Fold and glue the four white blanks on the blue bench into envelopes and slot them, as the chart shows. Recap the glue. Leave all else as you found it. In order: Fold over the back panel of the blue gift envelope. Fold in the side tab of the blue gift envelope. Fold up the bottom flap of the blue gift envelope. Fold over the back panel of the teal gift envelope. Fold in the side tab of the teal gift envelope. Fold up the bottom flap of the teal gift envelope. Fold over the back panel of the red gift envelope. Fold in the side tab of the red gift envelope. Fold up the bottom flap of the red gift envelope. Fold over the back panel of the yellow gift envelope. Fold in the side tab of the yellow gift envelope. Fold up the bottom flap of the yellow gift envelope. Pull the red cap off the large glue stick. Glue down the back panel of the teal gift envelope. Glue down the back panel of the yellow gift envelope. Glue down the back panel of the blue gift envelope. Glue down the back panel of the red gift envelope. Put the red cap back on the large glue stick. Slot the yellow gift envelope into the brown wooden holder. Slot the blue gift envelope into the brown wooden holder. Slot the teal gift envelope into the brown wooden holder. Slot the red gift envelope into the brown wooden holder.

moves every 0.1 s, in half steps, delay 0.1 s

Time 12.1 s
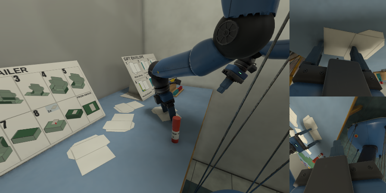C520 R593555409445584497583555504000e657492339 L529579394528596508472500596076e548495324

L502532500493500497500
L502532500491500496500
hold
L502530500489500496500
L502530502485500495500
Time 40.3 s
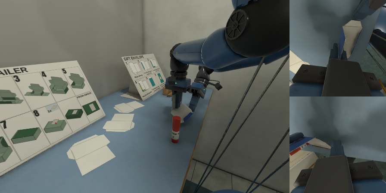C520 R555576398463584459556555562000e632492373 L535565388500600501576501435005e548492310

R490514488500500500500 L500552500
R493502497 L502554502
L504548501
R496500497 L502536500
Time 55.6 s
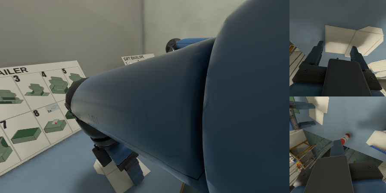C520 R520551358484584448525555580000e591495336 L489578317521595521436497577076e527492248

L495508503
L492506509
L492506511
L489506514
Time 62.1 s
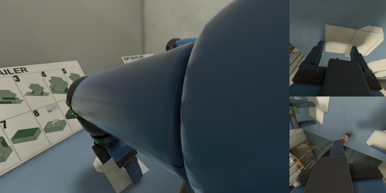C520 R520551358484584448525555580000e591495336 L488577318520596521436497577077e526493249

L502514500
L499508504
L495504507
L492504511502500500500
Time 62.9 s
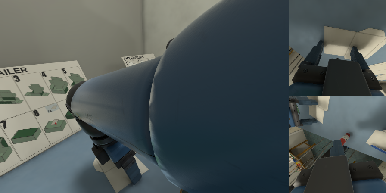C520 R521551357484584448525555580000e591494336 L487579319522596518437500577078e523493252

hold
hold
hold
L500530502504500503496
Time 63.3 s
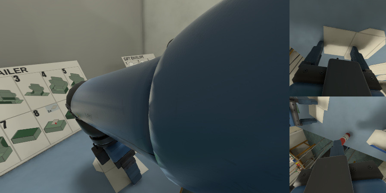C520 R521551357484584448525554580000e591494336 L487579319523596518437500577078e523493252

L500530500
hold
L500530500504500503506
hold
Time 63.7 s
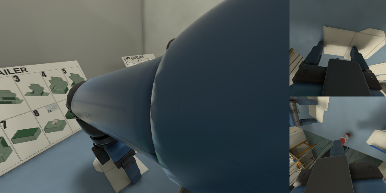C520 R521551358483584448525555580000e591494336 L487579319522596518437500577077e523493252

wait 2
L500526502497500495500
L500524500491500492500
L500524500490500490500
L500522500488500490500
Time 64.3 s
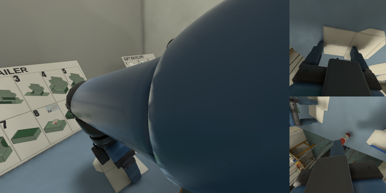C520 R521551357484584448525554580000e591495336 L487579319523596518437501577076e523494253

hold
L500524500491500492500
L500524500491500492500
L500522500490500490500
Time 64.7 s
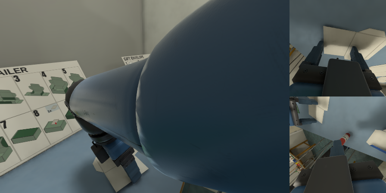C520 R521551357484584448525554580000e591495336 L487579319525596515437504577076e521494254

L498520500488500490500
L498518500486500489500
L498518502482500486500
L498514502481500484500
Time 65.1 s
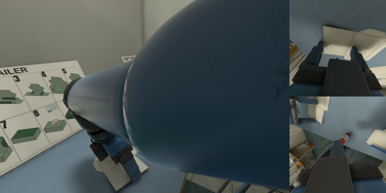C520 R521551357484584448525555580000e591494336 L487578319529595510437511577076e518494258

L498514502481500482500
L498512502481500484500
L500516502486500489500
L500518500
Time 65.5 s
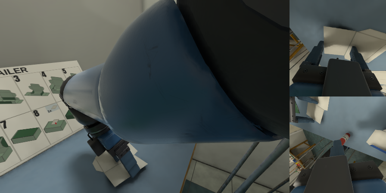C520 R521551357484584448525554580000e591495336 L487576319537593501438523575075e514495262

hold
hold
L498516502486500487500
L497512504475500479500
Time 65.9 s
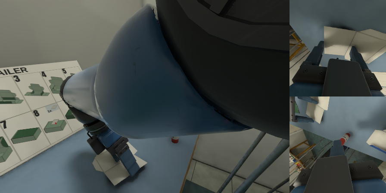C520 R521551357484584448525554580000e591494336 L487576320538592499439526575074e512495265

L497510504472500476500
L497510504472500478500
L497512506474500479500
L497512506475500479500
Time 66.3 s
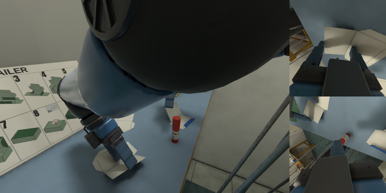C520 R521551357484584448525554580000e591494336 L486574321552584483444548568072e502493276

L498514502485500485500
L500518500
L502512498
L502506498498500500500
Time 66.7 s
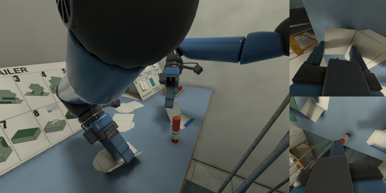C520 R521551358484584448525555580000e591495336 L485573321558578476448558563071e498492281

L500498498
L500492498
L500492498
hold
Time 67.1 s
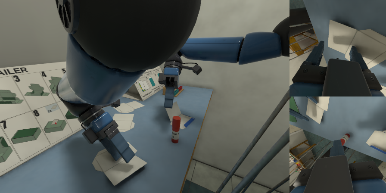C520 R520551358484584448525555580000e591495336 L485572321558578476448558563073e499492280

L502498498
hold
L500500500500500500503
L498500502
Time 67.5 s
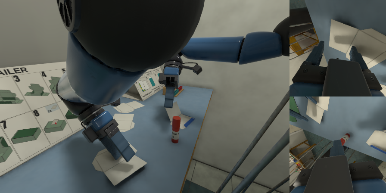C520 R520551358484584448525555580000e591495336 L486571321558578476448558563073e499492280

L500500502502500502500
L505506495518500514500
L511512486536500527500
L513514484544500537500
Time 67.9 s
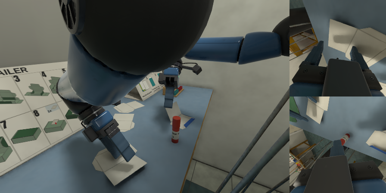C520 R520551358484584448525555580000e591495336 L486572321552583483445548568076e507494271

L513516486541500542500
L510522490522502553500
L505526495504504566500
L502520498499504559500
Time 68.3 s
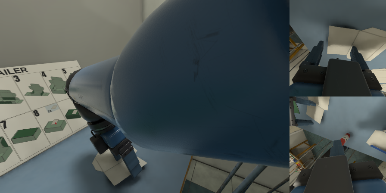C520 R520551357484584448525555580000e591495336 L488575318525597503436514576076e519494255

L500508500500502531500
hold
hold
hold
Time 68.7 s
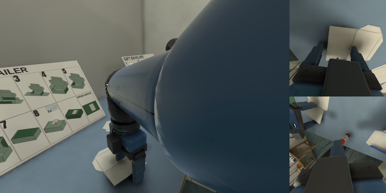C520 R520551358484584448525555580000e591495336 L488578318498600502436497577076e520493247

hold
L502504498505502505460
L503508496510502510460
L503504496507500505460
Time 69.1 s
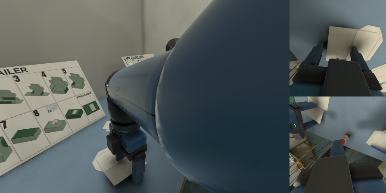C520 R520551358484584448525555580000e591495336 L488578317495600505437493577076e521492244

L500498498502500500460
L500494500500500500460
L502494500498500500460
L503494496496500497465
